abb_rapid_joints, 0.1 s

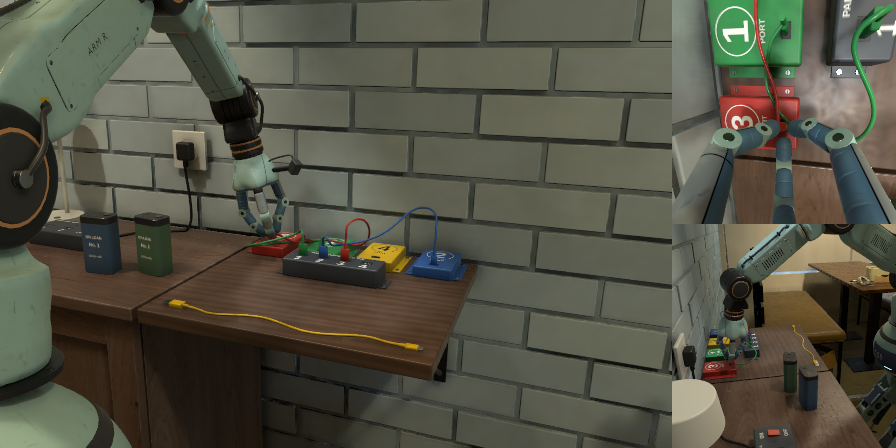R joints -2 43 73 -17 49 -130, 616 -36 854, 11 -21 -97, -78 59 -22, 11, tips 0 -13 147, 12 6 146, -12 6 147. Torso joints 229. Base. Camera -418 -411 1159, 94 22 -26, 23 -97 1
MoveAbsJ [-1.6,42.8,73.4,-16.8,49.0,-130.1], vmax, fine, tool0;
g_MoveTo 10.8;
Set_thumb [0.0,-13.4,147.2];
Set_index [11.7,6.4,146.4];
Set_middle [-11.7,6.5,146.6];
Set_torso [228.6];
Set_base [0.0,0.0,0.0];

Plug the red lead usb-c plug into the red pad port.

MoveAbsJ [-2.8,42.8,74.4,-20.9,48.6,-125.3], vmax, fine, tool0;
g_MoveTo 10.2;
Set_thumb [0.0,-12.4,147.2];
Set_index [11.8,6.6,146.4];
Set_middle [-11.6,6.4,146.6];
